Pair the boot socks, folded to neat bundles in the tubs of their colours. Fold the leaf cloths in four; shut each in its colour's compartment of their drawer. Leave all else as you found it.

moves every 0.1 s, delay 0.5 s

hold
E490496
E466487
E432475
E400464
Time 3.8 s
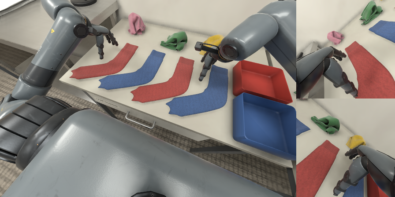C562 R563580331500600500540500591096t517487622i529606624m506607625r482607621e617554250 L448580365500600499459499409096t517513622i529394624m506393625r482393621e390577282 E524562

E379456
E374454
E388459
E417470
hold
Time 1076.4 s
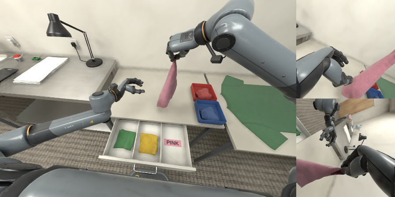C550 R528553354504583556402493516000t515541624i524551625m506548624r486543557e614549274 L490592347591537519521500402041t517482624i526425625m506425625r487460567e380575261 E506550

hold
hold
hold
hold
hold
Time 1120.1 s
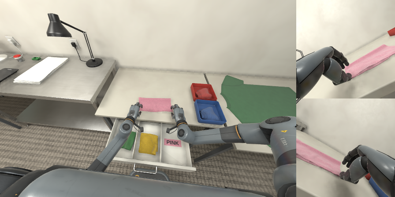C550 R545655349491576565509436576024t517526623i525567625m506566624r487540567e606573276 L484655353525577558493562421024t517473623i525433624m506433624r487460567e428619230 E506550

R508484498491497497500t500498500m500501500e510472496 L502485502485504507500t500503500i500498500m500497500
R509485497491498497500 L502485504485504508500
R510486497492498496500i500501500m500501501 L502485505485504508500t500503500i500498500m500498500
R511487497492497496500 L502487506486505507500i500498500
R511488498492497496500t500499500i500502500m500501500 L503489506486505507500t500503500i500497500m500498500
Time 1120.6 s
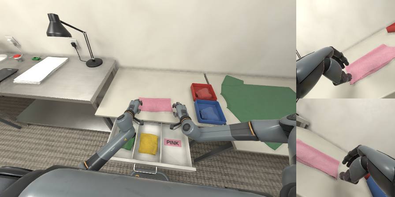C550 R548648347489584553507447585026t517526623i525568625m506568624r487540567e611564274 L484647353522588543490545411027t517475623i526431625m506431624r487460567e420617237 E506550

R510489498492497496500i500501500 L502491507486504507500t500502500
R509490497493497496500 L503493507488506507500t500502500i500498500m500497500
R509491496495495495500m500501500 L503495507492510506500
R509492496496494495500t500499500 L504496506495512506500t500502500i500498500m500498500
R509492497497493495500 L506497506497514506500e499486523
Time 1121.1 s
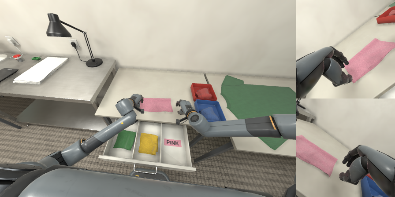C550 R553641345493592539499461592029t517524623i526570625m506570625r487540567e616551270 L485640354511598516478518404033t517478623i526428625m506429624r487460567e410610258 E506550

R508493496497493495500 L508498507497514506500t500502500i500498500m500498500
R508493496497493495500 L508499508497514506500t500502500
R508493496497493495500i500501500m500501500 L509499508497514506500t500502500i500498500m500498500
R508494496497493495500 L510499508497515506500t500502500
R508494496498493495500 L511498508497515506500t500502500i500498500m500498500
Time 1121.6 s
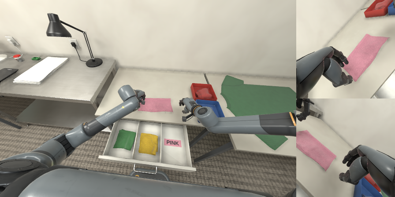C550 R558636343498596529489471595031t516523623i526571625m506571624r487540567e619542266 L486638357499600499461499408039t517481623i526425625m506425624r487460567e411604273 E506550

R508496496498493495500 L512499508497514506500
R508498497497492495500 L512500508498514504500t500502500i500498500m500498500
R508499497498491496500 L511500507499515501500t500502500
R509499496498491497500 L510501507500516499500t500503500i500497500m500498500
R509499496499490497500 L511502507500515498500i500498500
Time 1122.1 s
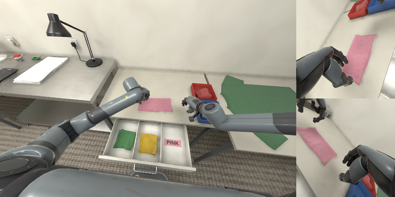C550 R563632341504597524473478594032t516523623i526571625m506572625r487540567e620536261 L491637361487599495438488423044t517483623i526423625m506423624r487460567e414597285 E506550

R509499496499490498500 L512504507500515498500t500503500i500497500m500498500
R509500496499490498500 L513505507500516498500m500498500
R509499496499490498500 L513506507500516498500t500503500i500498500m500497500
R509499496498490497500 L513507507500515497500
R508500497498489497500 L513508506500515497500i500499500
